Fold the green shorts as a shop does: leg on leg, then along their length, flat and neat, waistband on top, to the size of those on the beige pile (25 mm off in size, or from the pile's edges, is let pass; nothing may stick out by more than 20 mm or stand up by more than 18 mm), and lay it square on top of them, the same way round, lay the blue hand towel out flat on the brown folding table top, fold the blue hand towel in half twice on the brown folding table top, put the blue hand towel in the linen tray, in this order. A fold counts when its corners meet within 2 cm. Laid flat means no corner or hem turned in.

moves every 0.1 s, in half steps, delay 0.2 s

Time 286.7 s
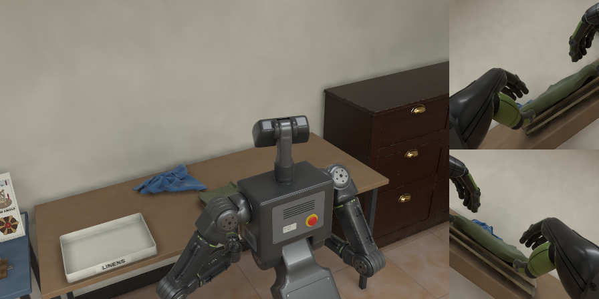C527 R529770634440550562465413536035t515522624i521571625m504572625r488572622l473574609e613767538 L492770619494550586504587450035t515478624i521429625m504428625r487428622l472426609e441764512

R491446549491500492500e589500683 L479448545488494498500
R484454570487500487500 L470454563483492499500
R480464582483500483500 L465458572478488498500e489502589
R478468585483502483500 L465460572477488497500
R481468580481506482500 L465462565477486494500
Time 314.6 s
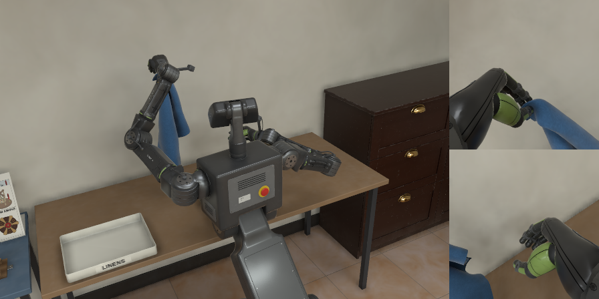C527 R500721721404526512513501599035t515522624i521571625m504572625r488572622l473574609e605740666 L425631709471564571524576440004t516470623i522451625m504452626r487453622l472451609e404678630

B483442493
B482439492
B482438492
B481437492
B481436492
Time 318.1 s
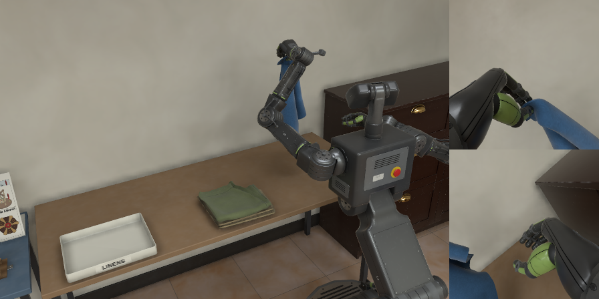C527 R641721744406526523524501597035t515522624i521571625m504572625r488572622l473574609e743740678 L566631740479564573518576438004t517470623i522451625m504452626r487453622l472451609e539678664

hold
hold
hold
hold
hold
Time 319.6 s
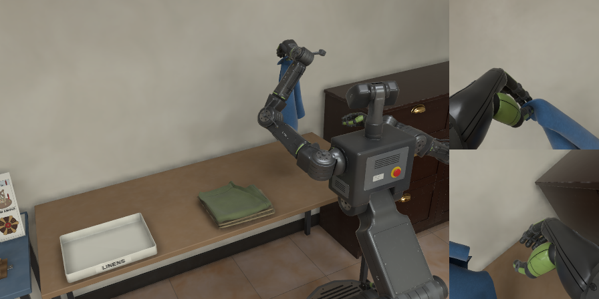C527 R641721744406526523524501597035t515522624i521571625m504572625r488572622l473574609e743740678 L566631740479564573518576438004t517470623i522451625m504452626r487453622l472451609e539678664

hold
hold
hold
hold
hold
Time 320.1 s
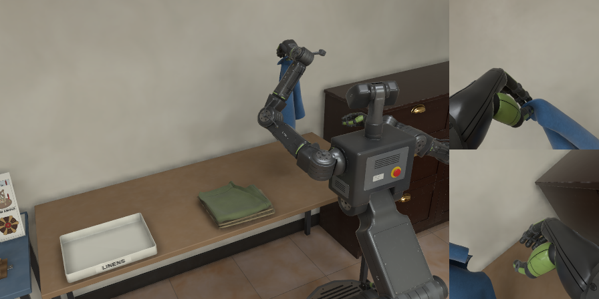C527 R641721744406526523524501597035t515522624i521571625m504572625r488572622l473574609e743740678 L566631740479564573518576438004t517470623i522451625m504452626r487453622l472451609e539678664

hold
hold
hold
hold
hold
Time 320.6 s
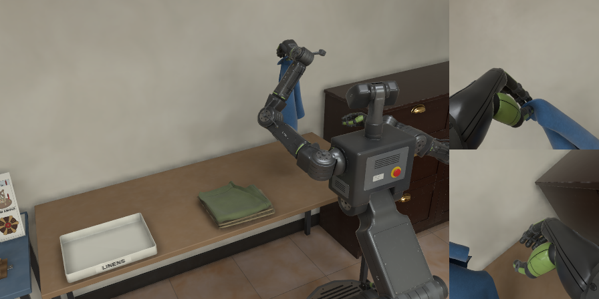C527 R641721744406526523524501597035t515522624i521571625m504572625r488572622l473574609e743740678 L566631740479564573518576438004t517470623i522451625m504452626r487453622l472451609e539678664

hold
hold
hold
hold
hold
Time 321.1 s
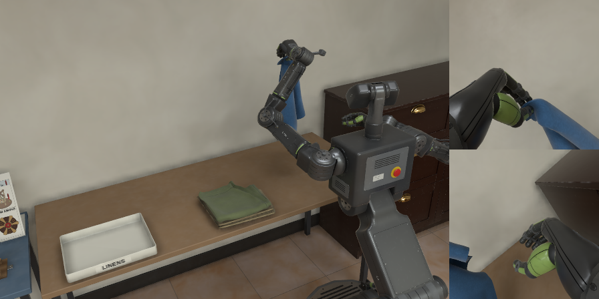C527 R641721744406526523524501597035t515522624i521571625m504572625r488572622l473574609e743740678 L566631740479564573518576438004t517470623i522451625m504452626r487453622l472451609e539678664

hold
hold
hold
hold
hold
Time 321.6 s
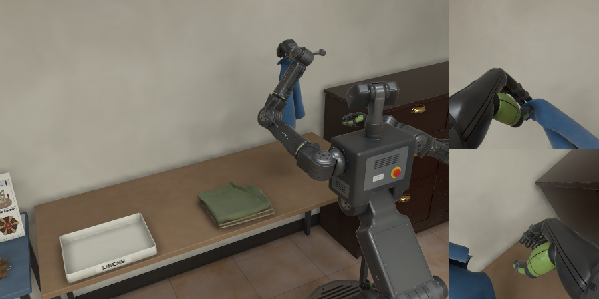C527 R641721744406526523524501597035t515522624i521571625m504572625r488572622l473574609e743740678 L566631740479564573518576438004t517470623i522451625m504452626r487453622l472451609e539678664

hold
hold
hold
hold
hold
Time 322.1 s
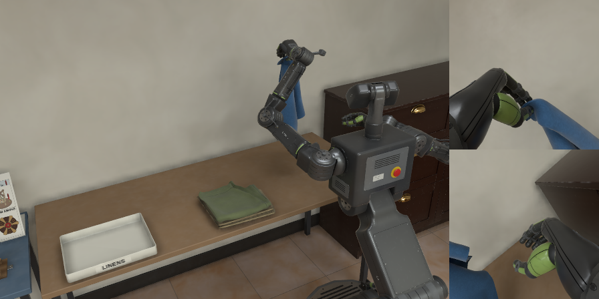C527 R641721744406526523524501597035t515522624i521571625m504572625r488572622l473574609e743740678 L566631740479564573518576438004t517470623i522451625m504452626r487453622l472451609e539678664

hold
hold
hold
hold
hold
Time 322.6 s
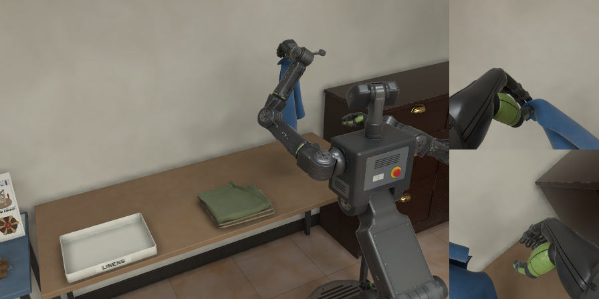C527 R641721744406526523524501597035t515522624i521571625m504572625r488572622l473574609e743740678 L566631740479564573518576438004t517470623i522451625m504452626r487453622l472451609e539678664

hold
hold
hold
hold
hold
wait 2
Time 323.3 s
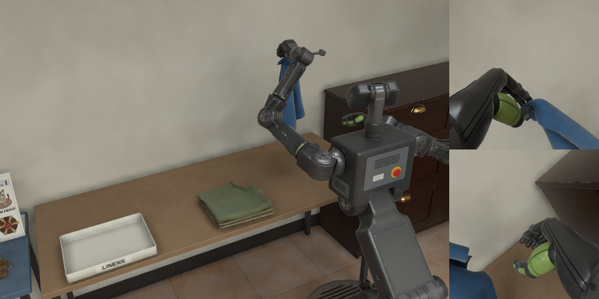C527 R641721744406526523524501597035t515522624i521571625m504572625r488572622l473574609e743740678 L566631740479564573518576438004t517470623i522451625m504452626r487453622l472451609e539678664

hold
hold
hold
hold
hold
R494496495500494500500t500488500i500512500m500512500r500512500l500512500 L499498492500506500500
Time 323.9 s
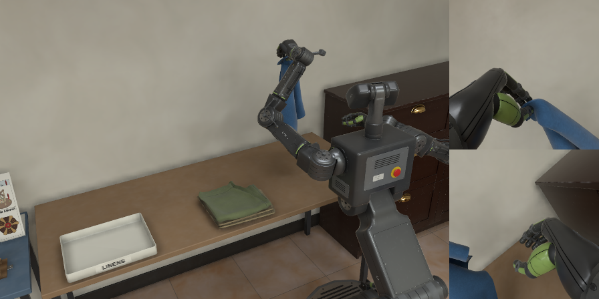C527 R641721744406526523524501597035t515522624i521571625m504572625r488572622l473574609e743740678 L566631740479564573518576438004t517470623i522451625m504452626r487453622l472451609e539678664

R489492494501488498500t500487500i500513500m500513500l500511500 L500500484500512500500
R482488493501482498500r500511500l500508500 L499502479501518498500
R475488490500478497500l500503500 L499504476500524500500
R472486490500476497500l500502500 L500506474500528500500
R474484491501472496500 L504506473500530500500
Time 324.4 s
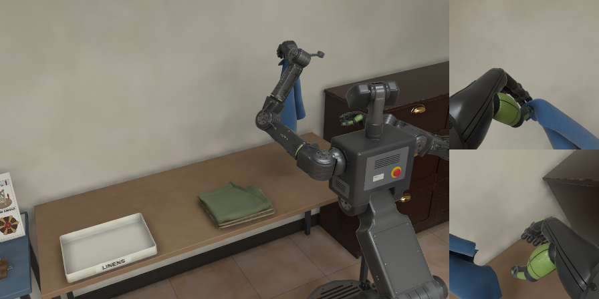C527 R638719742404527513513500599059t515510625i521584625m504584626r488584622l473585609e744736679 L567632737487564575511576437004t517470623i522451625m504452626r487453622l472451609e537680663

R476486491503472497500 L504504473500530500500
R478488492501472498500 L504504473501530498500
R477490494500472497500 L504506473501530498500
R477488497501472496500 L505508475500530500500
R478490495503472497500 L502508478500530500500
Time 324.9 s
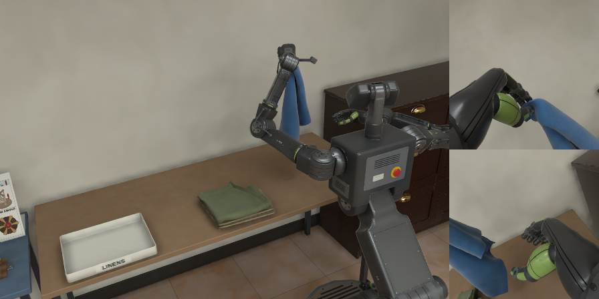C527 R631716740405529488487500599061t515509624i521584625m504585626r488585622l473586609e745724686 L569634731508564576493577436004t518470623i522451625m504452626r487453622l472451609e531687661

R478492495501472498500 L502506478500532500500
R478494495500472497500 L503506477500530500500
R477496497501472496500 L503506477501530498500
R478496498503472497500 L503508477500530500500
R483496499501472498500 L505506478500530500500
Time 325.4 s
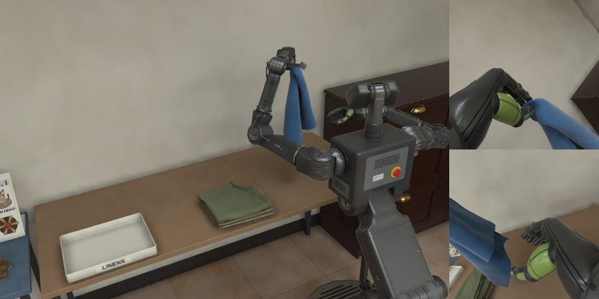C527 R626715739412532464462500592061t515509624i521584625m504585626r488585622l473586609e739727693 L571636725529564571475577441003t519470623i522451625m504453626r487453622l472451609e528693659

R487496500500474500500 L504506480500530500500
R487498500499474502500 L505508481500530500500
R488498498495476503500 L507506482498530499500
R490500500493478505500 L507504482498530499500
R489502501493478505500 L505504484500530500500
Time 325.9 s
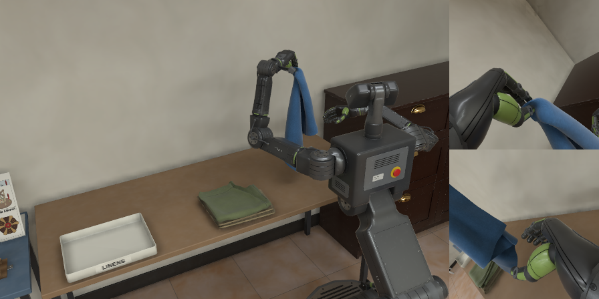C527 R622715738425532442439500580061t515509624i521584625m504585626r488585622l473586609e727733701 L574639720548564560459577450003t519470623i521451625m504453626r487453622l472451609e528697660

R486504501493478505500 L506506487500530500500
R486504501493478505500 L506506487501532498500
R489504501492478507500 L509506486500530500500
R487504503492478507500 L510506488500530500500
R487504503493478505500 L513508487500530500500
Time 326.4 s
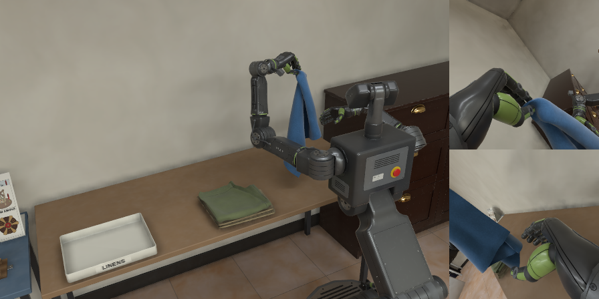C527 R619716739437523426424502565061t515509624i521584625m504585626r488585622l473586609e715737706 L576641717563564544447577464003t520470623i521451625m504454625r487453622l472451609e531699663

R489506504493478505500 L512508489500530500500
R489508504492478504500 L512506489500530500500
R489508504491478505500 L512506489500530500500e512488507
R491510505492478507500 L513508490500530500500t498471488e506486502
R492510504495480506500 L510506490500528500500e504482501
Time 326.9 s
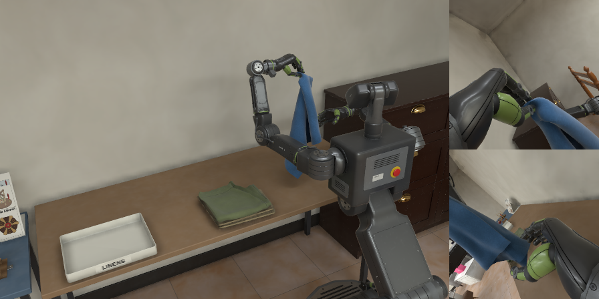C527 R617718740454514413412502547061t515509624i521584625m504585626r488585622l473586609e703738711 L580644714573564524439577480003t521470623i521451625m504454625r487453622l472451609e537698667

R493510502495482503500 L511504493500524500500e506480502
R494508501496486502500 L508500493500520500500
R496506499497490503500 L507502495500514500500e506486502
R498502499499494502500 L504500495500508500500
L501498496
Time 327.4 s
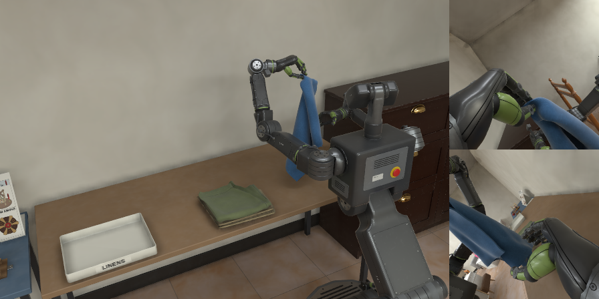C527 R616720741467508406406500533061t515509624i521584625m504585626r488585622l473586609e691736715 L582645712576564508436577494002t521470623i521451625m504454625r487453622l472451609e538693667

hold
hold
hold
hold
hold
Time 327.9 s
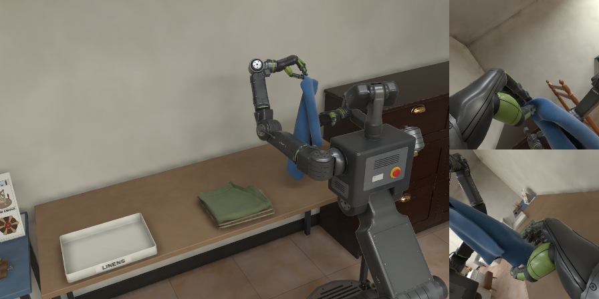C527 R615721741470507405405500530061t515509624i521584625m504585626r488585622l473586609e689735715 L583645712576564505436577496002t522470623i521451625m504455625r487453622l472451609e538692667

hold
hold
hold
hold
hold
